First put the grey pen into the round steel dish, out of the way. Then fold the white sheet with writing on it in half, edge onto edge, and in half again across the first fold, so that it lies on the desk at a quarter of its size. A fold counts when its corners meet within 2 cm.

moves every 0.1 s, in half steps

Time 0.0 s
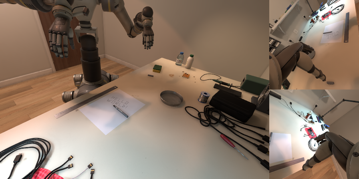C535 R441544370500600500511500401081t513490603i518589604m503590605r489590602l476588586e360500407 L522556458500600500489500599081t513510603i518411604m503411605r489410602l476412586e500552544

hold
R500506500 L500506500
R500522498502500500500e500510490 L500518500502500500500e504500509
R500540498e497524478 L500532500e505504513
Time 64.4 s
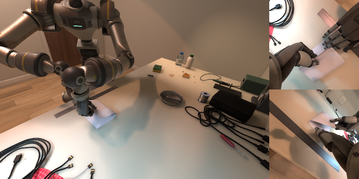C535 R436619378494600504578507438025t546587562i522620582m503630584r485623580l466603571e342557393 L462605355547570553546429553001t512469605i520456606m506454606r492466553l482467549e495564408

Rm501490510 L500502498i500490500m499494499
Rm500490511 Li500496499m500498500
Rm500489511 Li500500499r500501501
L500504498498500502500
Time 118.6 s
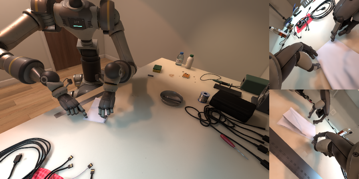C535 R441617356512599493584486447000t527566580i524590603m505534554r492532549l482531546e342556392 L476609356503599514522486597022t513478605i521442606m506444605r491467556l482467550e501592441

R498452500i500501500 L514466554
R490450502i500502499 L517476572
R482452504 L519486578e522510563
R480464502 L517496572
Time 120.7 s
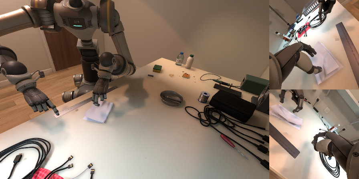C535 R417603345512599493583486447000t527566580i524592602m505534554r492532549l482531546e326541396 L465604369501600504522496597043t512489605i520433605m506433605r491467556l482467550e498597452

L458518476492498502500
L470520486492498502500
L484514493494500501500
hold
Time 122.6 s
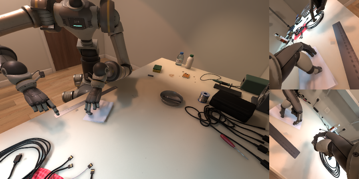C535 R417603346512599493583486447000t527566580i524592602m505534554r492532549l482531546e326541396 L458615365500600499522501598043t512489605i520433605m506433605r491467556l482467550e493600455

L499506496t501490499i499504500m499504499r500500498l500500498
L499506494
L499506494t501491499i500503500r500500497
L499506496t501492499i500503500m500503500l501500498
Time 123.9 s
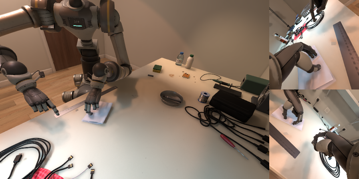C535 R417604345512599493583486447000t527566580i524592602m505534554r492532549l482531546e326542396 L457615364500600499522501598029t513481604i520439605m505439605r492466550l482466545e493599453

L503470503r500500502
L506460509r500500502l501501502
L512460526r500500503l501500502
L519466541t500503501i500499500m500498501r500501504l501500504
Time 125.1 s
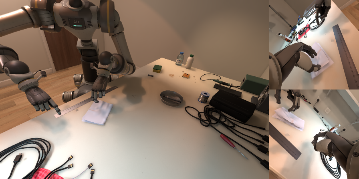C535 R419604348512599493583486447000t527566580i524592602m505534554r492532549l482531546e326542396 L464604374501600501521499598029t513481605i520440605m505439606r492466556l482467550e499598458

R549500559 L548502512510496500500t500492498i500504499m500504498r500500498l500500499
R557500568e523524493 L557504517510496500500t500498500i500502500m500503500r500499500l501500500
R564502572 L561510516510498498500t500498500i500500501m500501500r500499500l501500500
R566504572 L556516515510498498500t500496499i500502500m500502500r500500499l500500499
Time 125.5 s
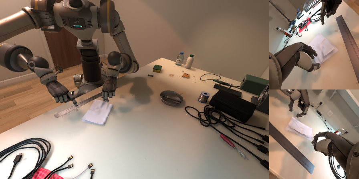C535 R432604363512599493583486447000t527566580i524592602m505534554r492532549l482531546e330547395 L476605378501600508519492598023t513477604i520442605m505442605r492466555l483467550e505596461

R568506569 L539524510512498498500t500501500i500502500m500501500r500501500l499500500
R569508567 L524528505510498498500t500498500
R573514562 L513532501506498499500t500503501r500500501l500500501
R574518558 L504532501
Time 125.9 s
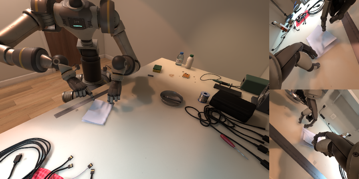C535 R447606377512599493583486447000t527566580i524592602m505534554r492532549l482531546e342556393 L481611379502599514518486597021t513477604i520444605m505443605r492467555l482467550e508595464

R564520542498498502500 L500528500
R551524526 L498522500
R531532512500500500500 L498512500
R515538503
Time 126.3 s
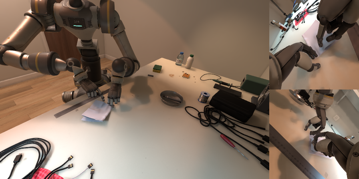C535 R457612382511599492584487447000t527566580i524592602m505534554r492532549l482531546e353563393 L481614379502599513518487598021t513478604i520445605m505443605r492466555l482467550e507596465

R506536499 Li500498501
R504530499
R504522499 Li500497501
R502518500
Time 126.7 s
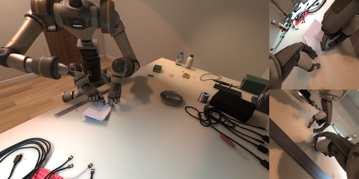C535 R458618382511599492584486447000t527566580i524592602m505534554r492532549l482531546e354566394 L481614379502599513518487598021t513478604i519445605m505443605r492466555l482467550e507596465

Li501497501
Li501496501
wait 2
Li501496501
R502504498i500499501
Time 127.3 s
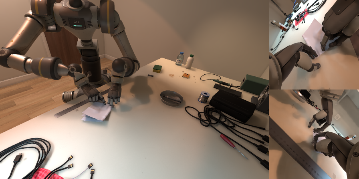C535 R458618382512599492584485447000t527566580i524593601m505534554r492532549l482531546e354567395 L481614379502599513517487598021t513478604i520445605m505443605r492466555l482467550e507596466

R503506497 Li501495501
R507506496
R510506498
R510506498 Li501495501
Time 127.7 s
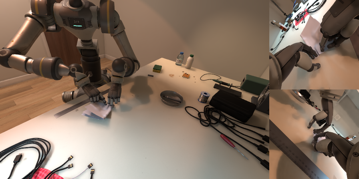C535 R459618381513599492584485447000t527566580i524592602m505534554r492532549l482531546e355567395 L481614379502599513517487598022t513478604i520444605m505443605r492466555l482467550e507596466

hold
hold
hold
Ri501501500 Li501494501
R502506498
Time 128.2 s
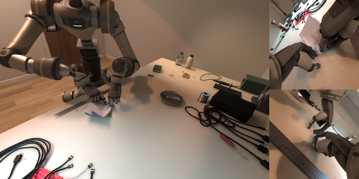C535 R459618381513599492583485447000t527566580i524592602m505534554r492532549l482531546e356567395 L481614379502599513517487598022t513478604i520444605m505443605r492466555l482467550e507596466

R502496498
R500482498
R493464495 L500498500
R482452492 L500486502
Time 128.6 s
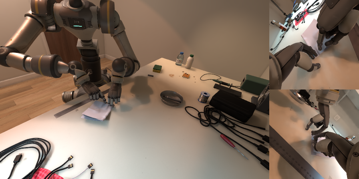C535 R458613381512599492584486447000t527566580i524592602m505534554r492532549l482531546e355565393 L481614379502599514518486597023t513478604i520441606m505443605r492466555l482467550e507596465

R462450473 L498472500
R442454457 L498460500i500501500
R431466443 L498456500i499504499
R429480437 L497460503i499505499e498498480
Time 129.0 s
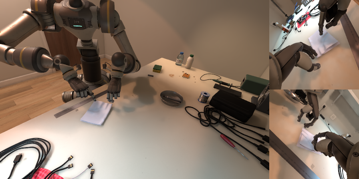C535 R446604371511599492584486447000t527566580i524592602m505534554r492532549l482531546e344556391 L481605379502599513518486598023t513478604i520441606m505443605r492466555l482467550e508594462

R431492433 L497474503
R431498433 L498490500
R439502442
R451504453
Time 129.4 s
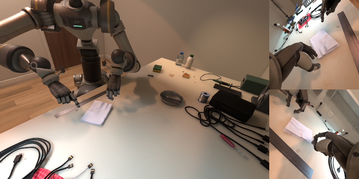C535 R432603358511599492584486447000t527566580i524592602m505534554r492532549l482531546e333548393 L480603380502599514518486597022t513478604i520443605m505443605r492466555l482467550e508594460

R471504471
hold
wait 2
R500502500
L500500500t500501500i500498500m500498500
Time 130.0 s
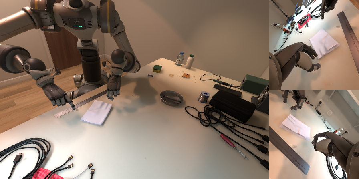C535 R430603355511599492584486447000t527566580i524592602m505534554r492532549l482531546e331547393 L480603380502599514518486597022t513478604i520443605m505443605r492466555l482467550e508594460

R486496501 L511484504492500502500t500505500i500495500m500495500
R468488503 L528464508484500503500t500508500i500492500m500492500
R450478505 L556460515480500502500t500511500i500490500m500490500
R440474505e450466523 L581466517478500503500t500512500i500489500m500489500
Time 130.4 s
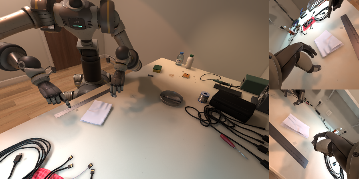C535 R424601356511599492584486447000t527566580i524592602m505534554r492532549l482531546e326544396 L487597381501600504518496598037t513485605i520436605m505436605r492466555l482467550e512593465

R444476504 L586476519478500505500t500512500i500488500m500488500
R454480504 L571486518480498504500t500511500i500489500m500489500
R472490502 L543496509486498501500
R488496501 L517498503
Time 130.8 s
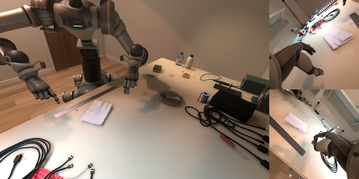C535 R414597356511599492584486447000t527566580i524592602m505534554r492532549l482531546e318539400 L501593384498599490517510598063t512498605i520423605m505423605r492466555l482467550e516591478

hold
hold
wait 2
L498502500
L498502498
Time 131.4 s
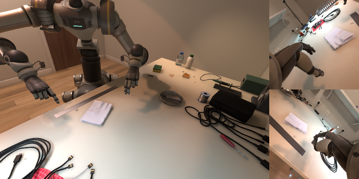C535 R413597356511599492584486447000t527566580i524592602m505534554r492532549l482531546e318539400 L501593384499599490517510598066t512500605i520422605m505422605r492466555l482467550e516591478

L498502498
hold
hold
hold
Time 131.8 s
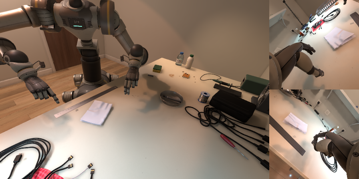C535 R413597356511599492584486447000t527566580i524592602m505534554r492532549l482531546e318539400 L501593384499599490517510598066t512500605i520422605m505422605r492466555l482467550e516591478

hold
hold
hold
hold
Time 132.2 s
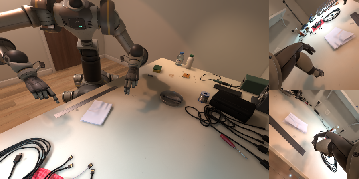C535 R413597356511599492584486447000t527566580i524592602m505534554r492532549l482531546e318539400 L501594384499599490517510598066t512500605i520422605m505422605r492466555l482467550e516591478

done
